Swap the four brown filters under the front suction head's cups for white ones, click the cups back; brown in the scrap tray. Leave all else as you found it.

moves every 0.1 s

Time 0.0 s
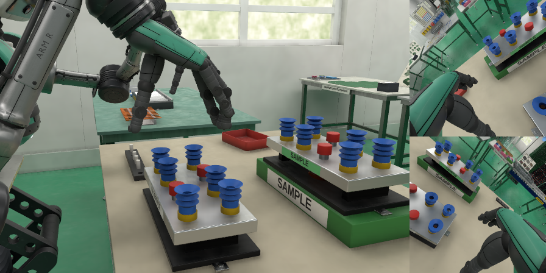C515 R491525370501600500595499531096t515488623i521606624m504606625r487607622l472604602e426548345 L493530485500600500405500469096t515512623i521394624m504394625r487393622l472396602e429532533

hold
B500496500
B500487500
B500474500
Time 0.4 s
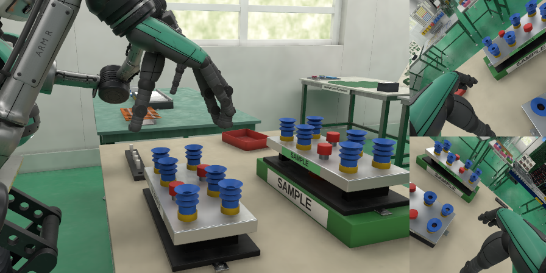C515 R491525368501600499595499531096t515488623i521606624m504606625r487607622l472604602e427548343 L493530483500600499405500469096t515512623i521394624m504394625r487393622l472396602e430532531

B500464500
L502500494 B500457500
B500456500
B500460501
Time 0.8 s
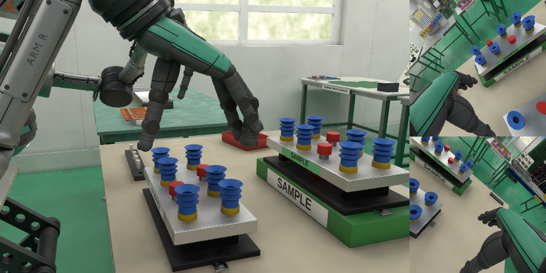C515 R498526349501600500595499531096t515488623i521606624m504606625r487607622l472604602e432548327 L500530464500600500405500469096t515512623i521394624m504394625r487393622l472396602e435532515

B500469500
R498497504 B500480500
hold
hold
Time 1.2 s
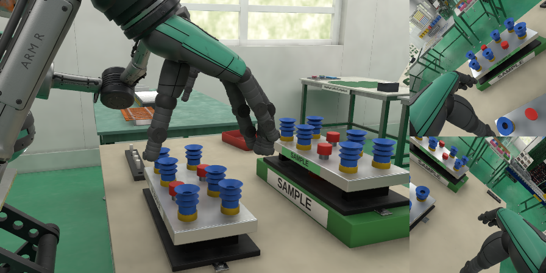C515 R500526342501600500595499531096t515488623i521606624m504606625r487607622l472604602e435548318 L502530457500600500405500469096t515512623i521394624m504394625r487393622l472396602e438532506

hold
hold
hold
hold
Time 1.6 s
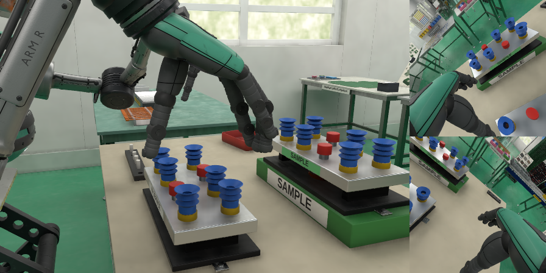C515 R500525343501600500595499531096t515488623i521606624m504606625r487607622l472604602e435548318 L502530458500600500405500469096t515512623i521394624m504394625r487393622l472396602e438532506

hold
hold
hold
hold
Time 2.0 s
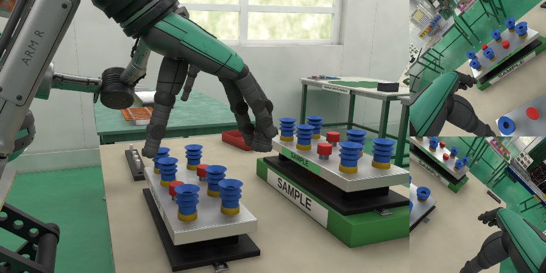C515 R500525343501600500595499531096t515488623i521606624m504606625r487607622l472604602e435548318 L502530458500600500405500469096t515512623i521394624m504394625r487393622l472396602e438532506

hold
hold
Ri501500500r500487501l500497502
Ri502500500m501500500r500460494l502476507
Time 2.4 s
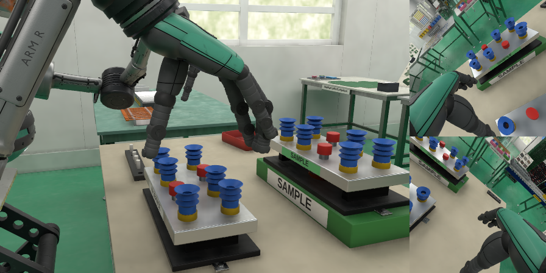C515 R500525343501600500595499531096t515488623i521606624m504606625r487604622l472604603e435548318 L502530458500600500405500469096t515512623i521394624m504394625r487393622l472396602e438532506

Ri502500500m502500500r502439468l506444494
Rr503450451l507439465
Rr502476453l504463454
Rr501496474l501491465
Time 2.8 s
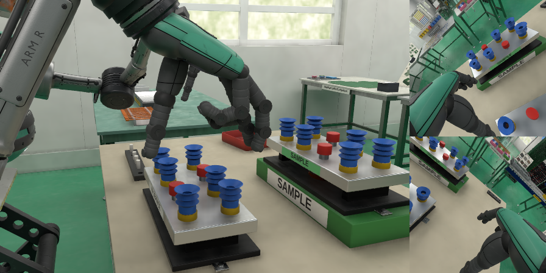C515 R500525343501600500595499531096t515488623i523606624m506606625r490540571l478538568e435548318 L502530458500600500405500469096t515512623i521394624m504394625r487393622l472396602e438532506

Rr500500491l500500488
Rl501500498
Rl501500498
Rl501500498 Li501500500r500513502l500503502
Li502500500m501500500r500540494l502524507
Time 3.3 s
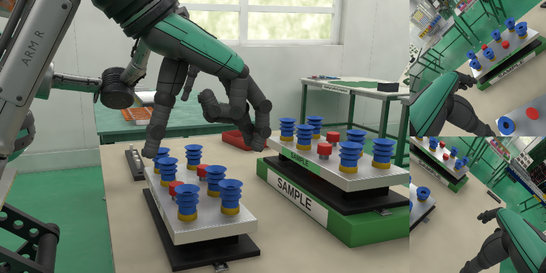C515 R500525343501600500595499531096t515488623i523606624m506606625r490540567l479538561e435548318 L502530458500600500405500469096t515512623i521394624m504394625r488396622l472396603e438532506

Rl500501499 Li502500500m502500500r502561468l506556494
Rl500501499 Lm502500500r503551450l507561465
Lr502524457l504537454
Lr501505478l501509465
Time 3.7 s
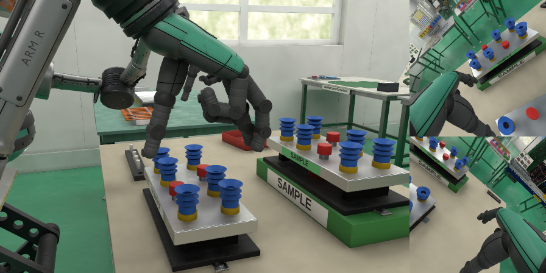C515 R500525343501600500595499531096t515488623i523606624m506606625r490540567l479539560e435548318 L502530458500600500405500469096t515512623i523394624m506394625r490460577l479462575e438532506

Ll500500488
Rt500501500i501497501m500499500 Lt500499500i501503501m500501500r500499494l501499495
R499503507500498500500t500506501i500490501m500493500e497501499 Lt500494501i501510501m500507500
R497509517500494500500t500512501i500485501m500488500e493501497 Lt500489501i500515501m500512500
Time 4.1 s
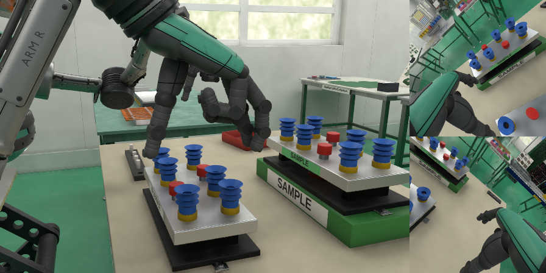C515 R500526344501600500595499532096t515490623i524601625m506604625r490540567l479539560e435548318 L502530458500600500405500469096t515510623i524399625m506396625r490460567l479461560e438532506

R495515529500490500500t500515501i500488500m500488500e487501494 Lt500485501i500512500m500512500
R493521540500487500500t500512500i500489500m500488500e483498492 Lt500487500i500511500m500512500
R492524547501485500500t500511500i500496500m500488500e486498494 Lt500488500i500511500m500512500
R492525549501484500500t500506500i500496500m500495500 Lt500487500i500511500m500512500
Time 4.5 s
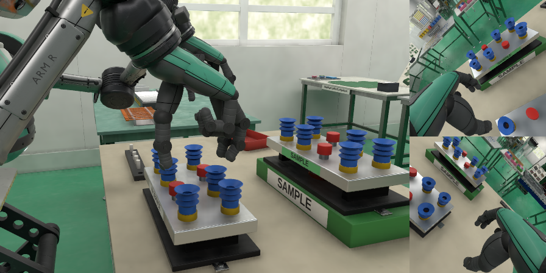C515 R497534360501600499587500549066t515506624i523586626m506588625r490540567l479539560e429547315 L502530458500600500405500469065t515493624i524415626m506412625r490459566l479461560e438532506

R492525550501483500500t500505500i500496500m500495500 Lt500487500i500511500m500512500
R493525550501483500500t500506500i500497500r500500499 Lt500489500i500512500m500512500
R493525549501484500500t500499500i501500500m501499500 Lt500491500i500511500m500512500
R492524547501484500500t500504500i500498500m500497500e509496502 Lt500491500i500506500m500507500
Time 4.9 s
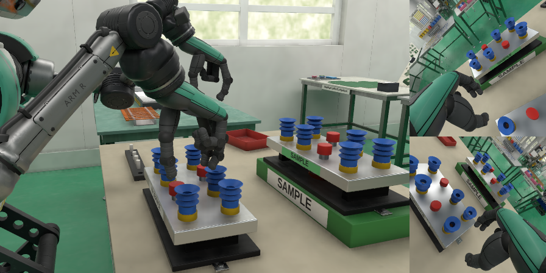C515 R495544378500600499575500566056t515512624i523583626m506583625r490540566l479539560e430547316 L502530458500600500405500469039t515481624i524428626m506426625r490459566l479461560e438532506

R493520539501487500500t500499500i500499500m500499500e509496502 Lt500497500i500504500m500505500
R496514529501490500500m500499500 Lt500497500m500503500
R498507517 Lt500496499i500504499m500503499
R499503506501498500500 Lt499500500i500500499m500501500
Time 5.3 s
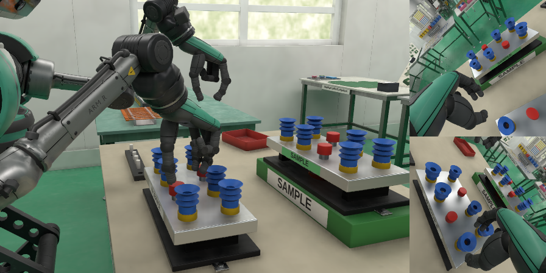C515 R492552394500600499562501578056t515512624i524582626m506582625r490540566l479539560e433543316 L502530458500600500405500469026t515474624i524434625m506433625r490459566l479461560e438532506

R500500501 Lt500497500i500501500m500501500
Lt501491498i499504499m500505499r500500498l500500498
Lt500499500i500499500m500501500r500501500l500501500
R500504501 Lm500499500r500500501l500500501
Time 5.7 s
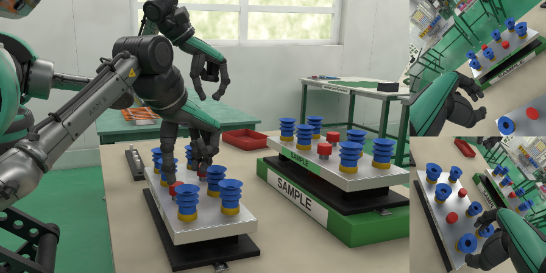C515 R492552394499600500562500579056t515511624i524582626m506582625r490540566l479539560e433544316 L502530458500600500405500469016t516468623i523437624m506436625r490460565l479461559e438532506

R501511502 Lr500500501l500500501
R500517502
R500519501
R500518500
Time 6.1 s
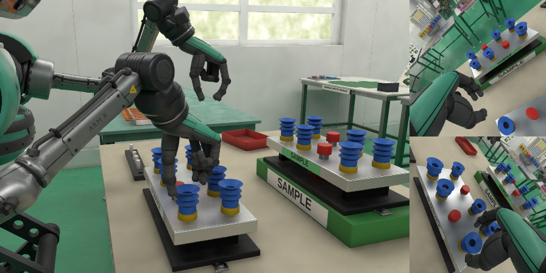C515 R492559394499600500562501579056t515511624i524582626m506582625r490540566l479539560e431547316 L502530458500600500405500469024t515472624i524434625m506434625r490460566l478461560e438533506

R500515500
R499509500500499499500
R499503500
R500500500500500500500
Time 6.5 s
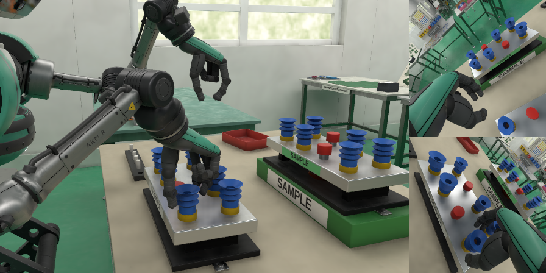C515 R492563394500600500561500579056t515511624i524582626m506582625r490540566l479539560e429550317 L502530458500600500405500469024t515472624i524434625m506434625r490460566l478461560e438532506

hold
Rt500501500i500499500m500499500
R500501500t500505500i500495500m500495500
R500501499
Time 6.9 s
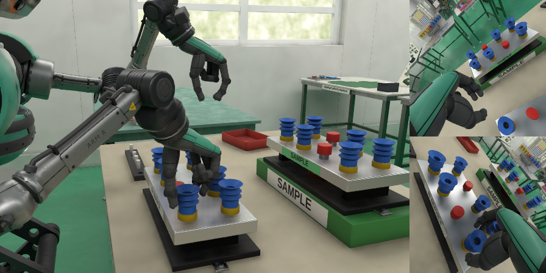C515 R492563394500600500561500579051t515514624i524579626m506580625r490540566l479539560e429550317 L502530458500600500405500469024t515472624i524434625m506434625r490460566l478461560e438532506

R500501499t500505500i500495500m500495500
Rt500504500i500494500m500495500
Rt500504500m500495500
Rt500504500i500494500m500495500
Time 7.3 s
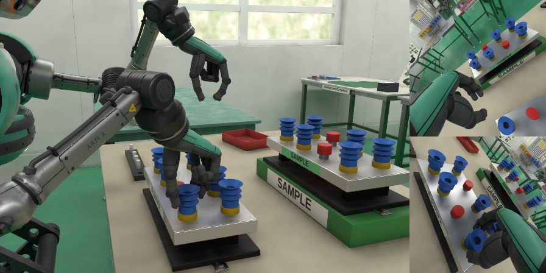C515 R493564394500600500561500579039t515519624i524573626m506573625r490540566l479539560e429550317 L502530458500600500405500469024t515472624i524434625m506434625r490460566l478461560e438532506

Rt500504500i500494500m500495500 L499501496500503500500e500498501
Rt500504500i500494500m500495500 L498503490500506500500e499495506
Rt500499500i500494500m500495500 L497505483500511499500e498492509
Rt500502500i500498500m500499500 L496508477499515499500e498491510
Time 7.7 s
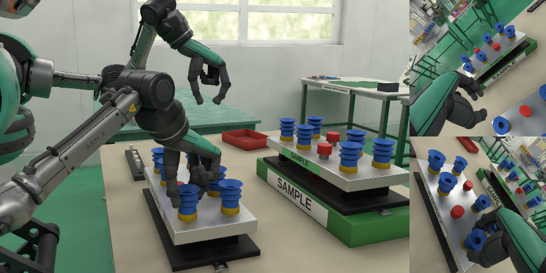C515 R493564394500600500561500579034t515519625i524567626m506569626r490540566l479539560e429550317 L501532453501600500402501481024t515472624i524434625m506434625r490460566l478461560e437531508

Rt501517496i499492497m500493497r500500499l500500498 L495508473499518499500e498489509
Rt503532490i498486495m499487494r500500497 L494509472499519499500e499488508
R499494500t504539485i498482493m499483492l501500497 L494509471499519499500e499487507
R500486500r500500497 L494510471499518499500e500490504
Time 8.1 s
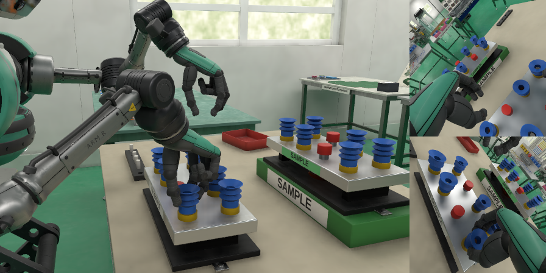C515 R492563394500600500561501579029t515523624i524566625m505568625r490540563l479539557e429550317 L499536441502600499400502508024t515472624i524434625m506434625r490460566l478461560e437526512

R500479500i497481494m500481493r500500497l501501497 L495509472499518499500e501498498
R500475500m500481492 L494509472499519499500e502505494
R504476493500502500500r500500497l500500498 L494509471499519499500
R512476483500505500500t503536486i497480493r500501497l500500498 L495510471499518499500
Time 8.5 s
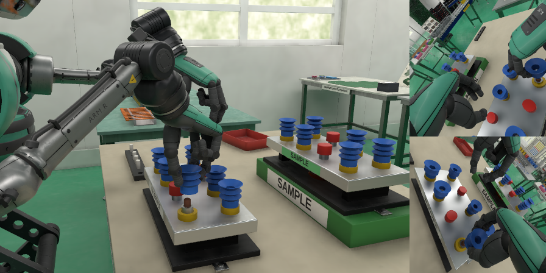C515 R494553392500600500563500578028t516524624i524566625m506568625r490540560l479540554e432545316 L496540429503600498406503534024t515472624i524434625m506434625r490460566l478461560e438526509

R522480471500508500500 L495509472499518499500
R529488462500510501500r500501498l500501498 L495510471499519500500
R532494457500512501500 L495510472499518499500
R533498455500513500500 L495509472499518499500
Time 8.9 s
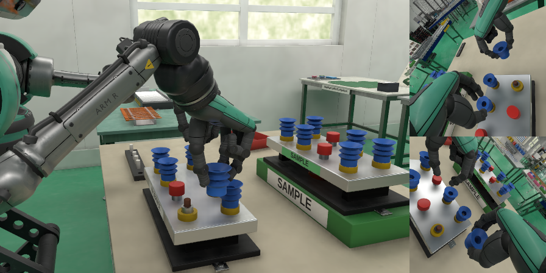C515 R506548376499600501574500567028t515524624i525566625m506568625r490541557l478541552e433544316 L494544416503600497419504558024t515472624i524434625m506434625r490460566l478461560e439529504

R533499456499512499500r500501499l500501499 L495509472499518499500
R532499457499512500500 L495509472499518499500
R526499465499510500500 L495510472500518499500e503497487
R519499475499508499500r499501499 L495510472500519499500e504488489
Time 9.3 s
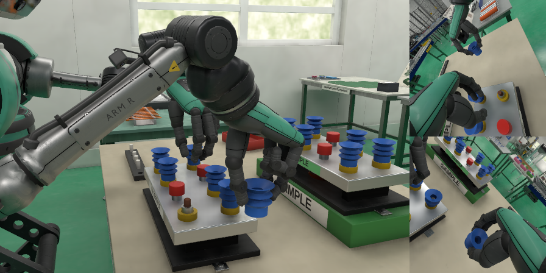C515 R518547359499600501584500554028t515524624i525566625m506568625r490542557l478541551e433542315 L492548404503600496437505578024t515472624i524434625m506434625r490460566l478461560e440530498

R511500485 L495511474499518499500e504485491
L495513475499516499500e503487491
R500500500500500500500 L496516481499512499500e502490493
L498518489499508500500e501493497
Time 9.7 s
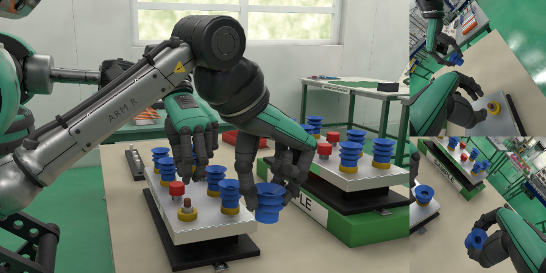C515 R520547357500600500585500553028t515524624i525566625m506568625r490542556l478542551e433541315 L491554395503600495454506589024t515472624i524434625m506434625r490460566l478461560e442525494

L499514496e500496500
hold
R500499500
hold
hold
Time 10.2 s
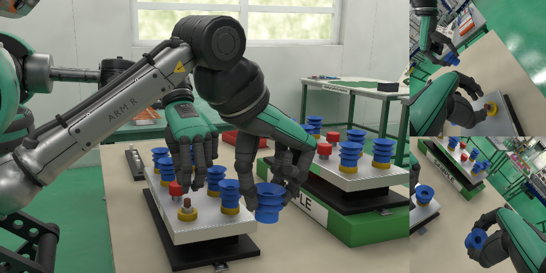C515 R520547357500600500585500553028t515524624i525566625m506568625r490542556l478542551e433541315 L490557394503600494457507590024t515472624i524434625m506434625r490460566l478461560e442524494

hold
L501508499e500498501
L501515499e500496502
L501518499e500494502
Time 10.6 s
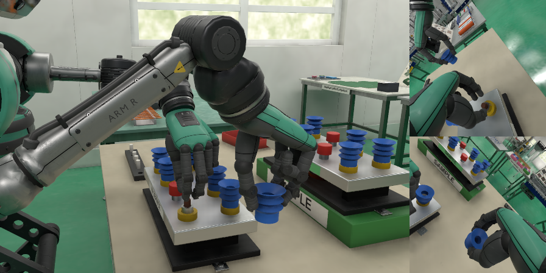C515 R520548357500600500585500553028t515524624i525566625m506568625r490542556l478542551e433541315 L491561393503600494457507590024t515472624i524434625m506434625r490460566l478461560e442523494

L500515500e500492502
L500509501e500495502
hold
hold
hold
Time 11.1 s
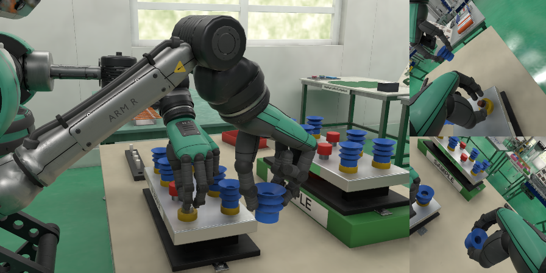C515 R520547357500600500585500553028t515524624i525566625m506568625r490542556l478542551e433541315 L491565394503600494457507590024t515472624i524434625m506434625r490460566l478461560e442521494

hold
Rt505536486r500501500 L499500499t500497500i500501500m500502500
L499501499t500495500i500503500m500504500
Lt500495500m500504500
Lt500496500i500504500m500504500
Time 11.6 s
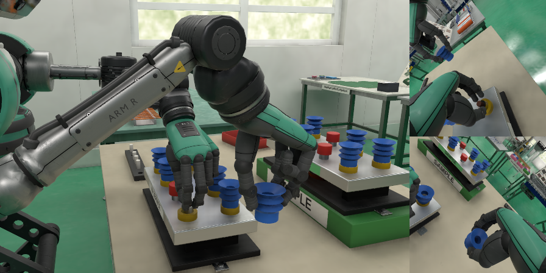C515 R520547357500600500585500553028t516524624i525566625m506568625r490543556l478542551e433541315 L491565393503600494457507590017t515468624i524436625m506437625r490460566l478461560e442521494

Lt500496500i500504500m500504500
Lt500496500m500504500
Lt500496500i500504500m500504500
L500498500t500496500i500504500m500504500
